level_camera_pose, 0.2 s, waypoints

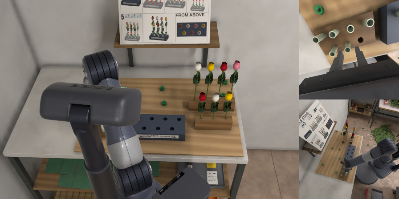R -267 1096 947, 0 100 0, 100 0 -6, 34. Base. Camera 2014, -3 72 69, 100 5 0
R433774487500600500600500494034 B500500500

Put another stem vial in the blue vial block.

R432780487500600500600500495034
